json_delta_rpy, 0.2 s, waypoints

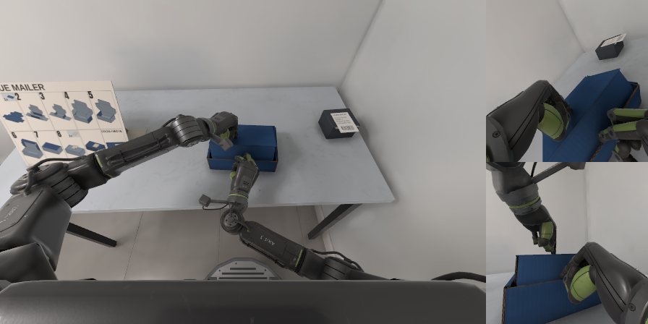R 481 18 892, 91 18 -38, 41 -54 73, 0, tips 21 44 80, 19 40 121, 6 43 74, -10 40 66, -22 39 60. L 547 29 930, 23 -25 -94, -81 48 -33, 0, tips 21 -44 80, 17 -47 124, 6 -43 75, -10 -40 66, -23 -38 60. Base. Head 0 55. Camera 95 1 1420, 57 0 -82, 0 -100 0

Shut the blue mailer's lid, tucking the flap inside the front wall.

{"right": {"position": {"x": -0.8, "y": 0.0, "z": 0.0}, "thumb": {"thumb_x": 0.0, "thumb_y": 0.1, "thumb_z": -0.1}, "index": {"index_x": -0.9, "index_y": 6.3, "index_z": 2.8}, "middle": {"middle_x": 0.0, "middle_y": -0.5, "middle_z": 0.8}, "ring": {"ring_x": 0.0, "ring_y": 0.1, "ring_z": 0.3}, "little": {"little_x": -0.1, "little_y": -0.5, "little_z": 0.4}}, "left": {"position": {"x": -0.8, "y": 0.0, "z": -0.3}, "rotation": {"roll": 0.0, "pitch": 0.1, "yaw": 0.0}, "thumb": {"thumb_x": -0.3, "thumb_y": 0.0, "thumb_z": 0.2}, "index": {"index_x": 0.4, "index_y": 2.4, "index_z": -0.8}, "middle": {"middle_x": 0.0, "middle_y": 0.0, "middle_z": 0.7}, "ring": {"ring_x": 0.0, "ring_y": -0.3, "ring_z": 0.1}, "little": {"little_x": 0.2, "little_y": -0.2, "little_z": 0.6}}, "base": {"forward": -0.1, "left": 0.0, "turn_left": 0.0}}
